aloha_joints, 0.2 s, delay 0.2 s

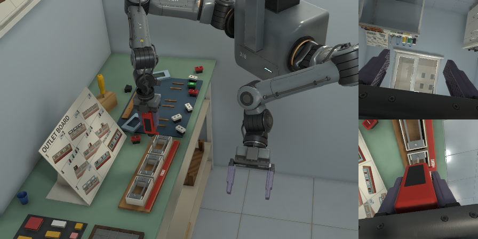R joints 107 41 -117 112 -71 6 121, 446 -212 236, 0 0 -100, -62 78 0, 46. L joints 143 47 -147 129 -81 -39 -156, 512 431 421, 66 56 -50, -64 77 0, 94. Torso joints 603. Base. Camera 1136 1103 1403, -42 -66 -62, -81 58 -7
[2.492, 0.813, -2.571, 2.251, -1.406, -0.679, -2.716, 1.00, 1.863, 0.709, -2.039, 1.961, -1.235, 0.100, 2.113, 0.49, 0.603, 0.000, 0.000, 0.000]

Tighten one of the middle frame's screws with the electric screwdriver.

[2.492, 0.814, -2.571, 2.250, -1.404, -0.680, -2.718, 1.00, 1.849, 0.706, -2.039, 1.947, -1.221, 0.090, 2.114, 0.39, 0.603, 0.000, 0.000, 0.000]
